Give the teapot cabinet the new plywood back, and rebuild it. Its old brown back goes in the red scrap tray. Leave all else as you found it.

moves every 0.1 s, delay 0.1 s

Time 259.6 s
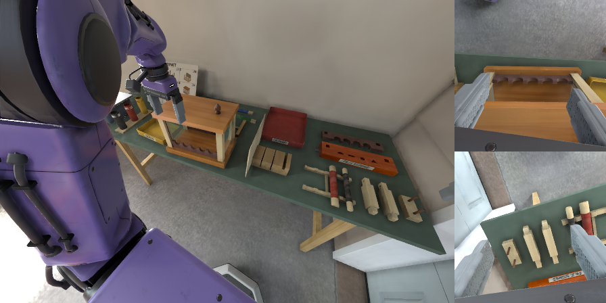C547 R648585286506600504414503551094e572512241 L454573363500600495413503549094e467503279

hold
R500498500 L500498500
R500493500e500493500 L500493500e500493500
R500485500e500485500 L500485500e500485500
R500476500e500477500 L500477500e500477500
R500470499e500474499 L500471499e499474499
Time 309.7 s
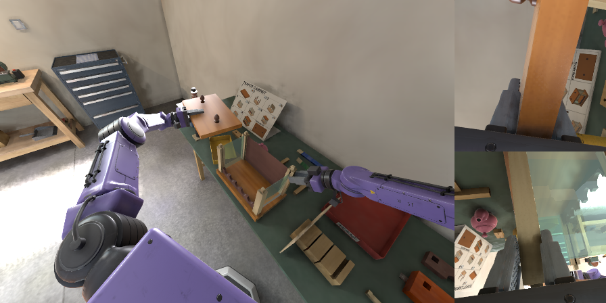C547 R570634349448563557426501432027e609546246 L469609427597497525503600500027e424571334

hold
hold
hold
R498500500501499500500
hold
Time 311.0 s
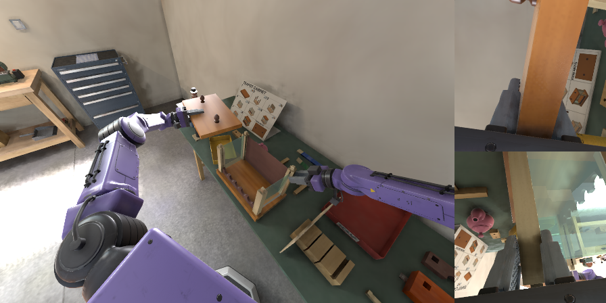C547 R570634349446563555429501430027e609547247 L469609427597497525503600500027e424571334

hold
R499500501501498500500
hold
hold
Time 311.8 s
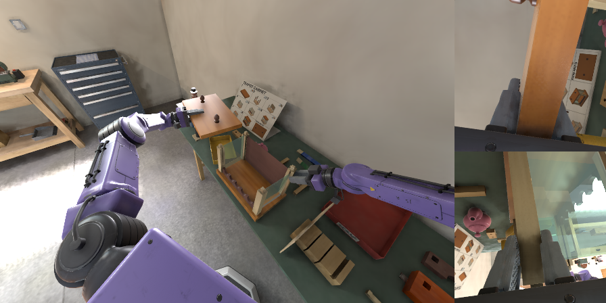C547 R570633349444564553432501427027e608548247 L469609428597497525503600500027e424571334

hold
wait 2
R498500500500499501500
hold
R498500500500498501500
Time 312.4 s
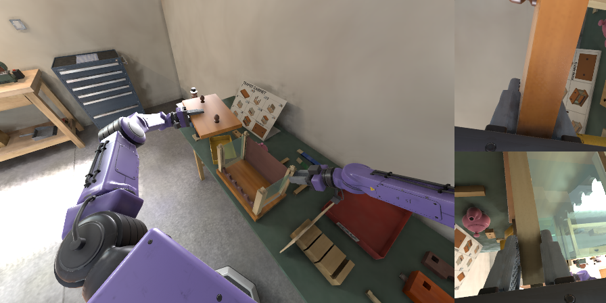C547 R570634349444563553432501427027e609548247 L469609428597497525503600500027e424571334

hold
R497501500501498500500
R497501500501498500500
hold
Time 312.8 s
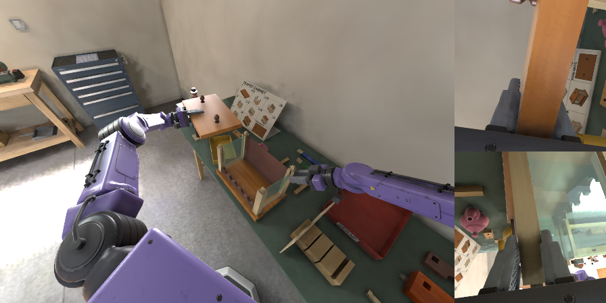C547 R570634349443563552433501425027e609548248 L469609427597497525503600500027e424571334

R497500500500498500500
R498500500500498500500e497500504
hold
R498501500500498500500
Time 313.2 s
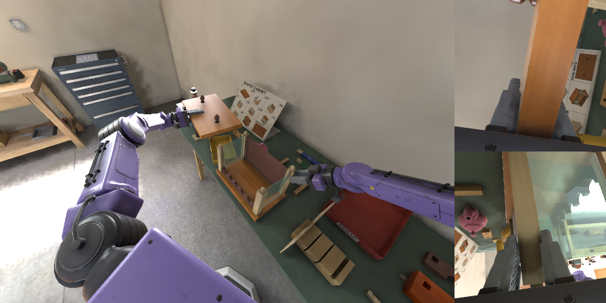C547 R569634349442563551435501424027e608548248 L469609427597497525503600500027e424571334

R498501500500498500500
hold
R498501500500498500500
R498501500500498500500
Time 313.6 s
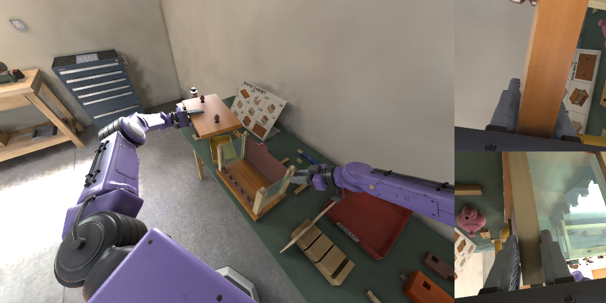C547 R569634349441563550436501423027e608549248 L469609428597497525503600500027e424571334

hold
hold
hold
R498501499500498500500
hold
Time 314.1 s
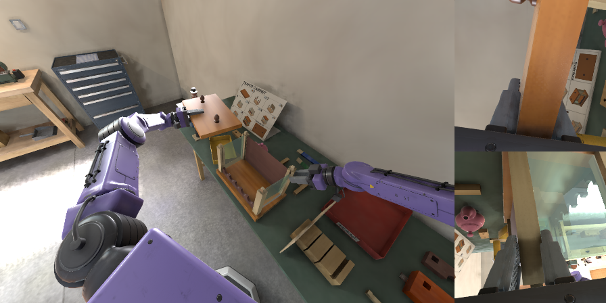C547 R569634349440563550437501423027e608549249 L469609428597497525503600500027e424571334

hold
R498500499500498501500
hold
R497501499500497500500
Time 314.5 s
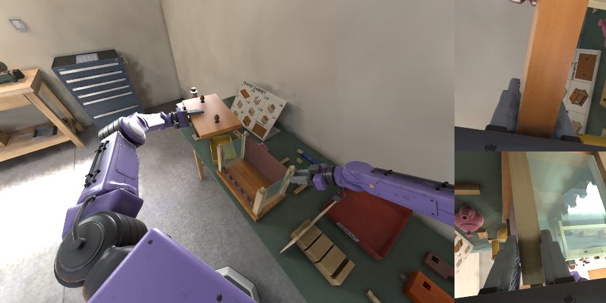C547 R569634349440563549438501422027e608549249 L469609427597497525503600500027e424571334

hold
R497501499500497500500
hold
hold
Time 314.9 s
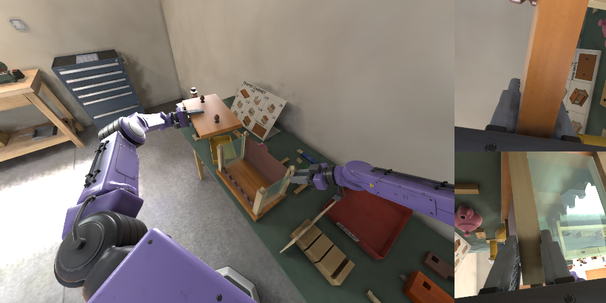C547 R569634349439563547439501420027e608550249 L469609427597497525503600500027e424571334

R497501499500498500500
R497501499500497500500
hold
hold
hold
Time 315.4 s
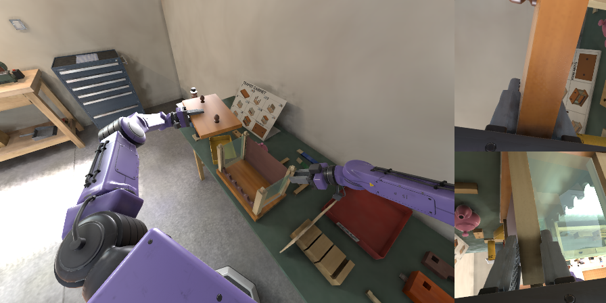C547 R569634349438563546441501419027e608550249 L469609427597497525503600500027e424571334

hold
R497501498500499501500
R498501497501499501500
R499501496
R500501495501499501500
R501500495501498501500
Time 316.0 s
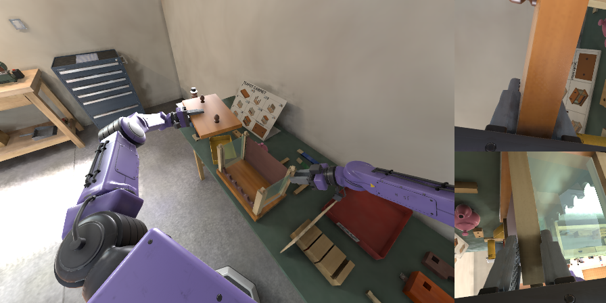C547 R569634348438562547441501420027e609550248 L469609427597497525503600500027e424571334

R500501495501499501500
R500501495
hold
R499501497500499500500
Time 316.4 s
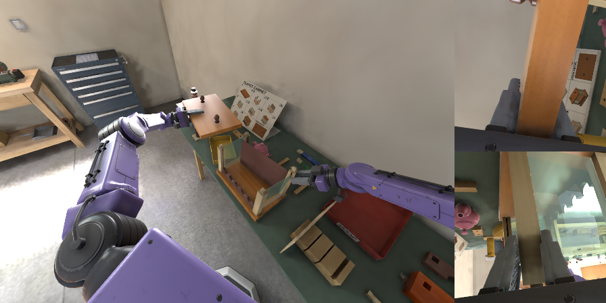C547 R570634348437561548441501419027e610551247 L469609427597497525503600500027e424571334

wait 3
R499500498500500500500
R499500498500501500500
R498500498500503500500
R498500498500506500500
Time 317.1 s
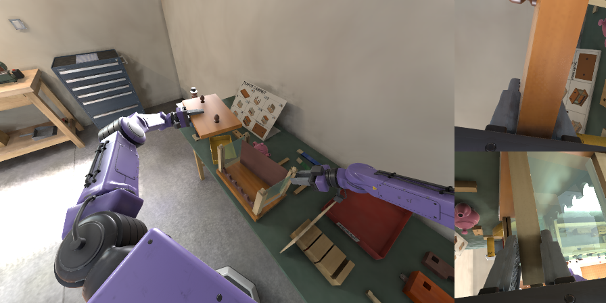C547 R570634348437561548441502420027e610551247 L469609427597497525503600500027e424571334

R498500499500508500500
R498500499500509501500
R498500500501510501500
R499499500501511501500
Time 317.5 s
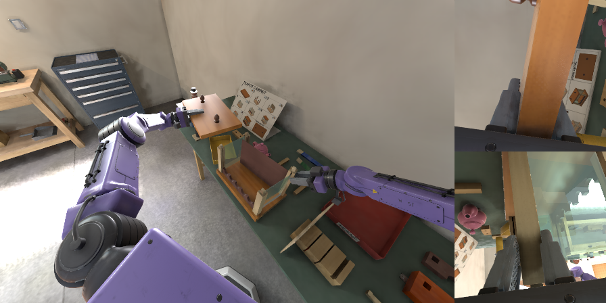C547 R570634348442560555432501426027e611550245 L469609427597497525503600500027e424571334

R499499500501511501500
R500499500501510501500
R500499500501509501500
R500499500501508501500
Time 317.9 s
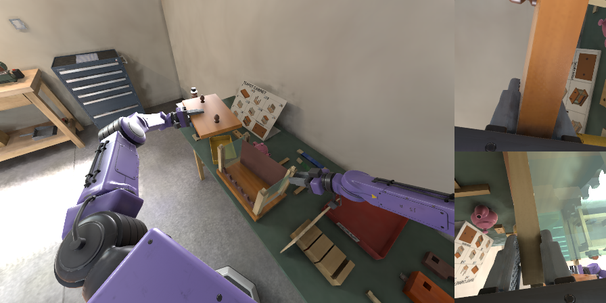C547 R571634348449559562423501436027e612549243 L470609427597497525503600500027e425571334

R499499500501506500500
R499499499501504500500
hold
R500499499
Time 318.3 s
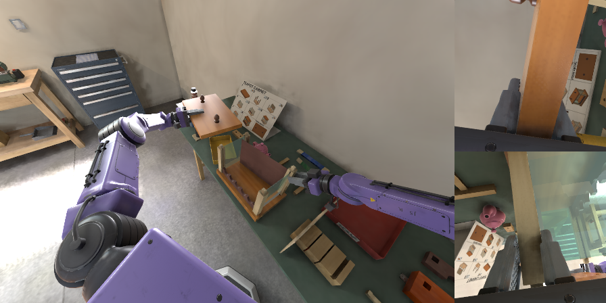C547 R571634348454559566419502441027e612549243 L470609427597497525503600500027e425571334

hold
hold
R500500499500501500500
R500501498500502500500
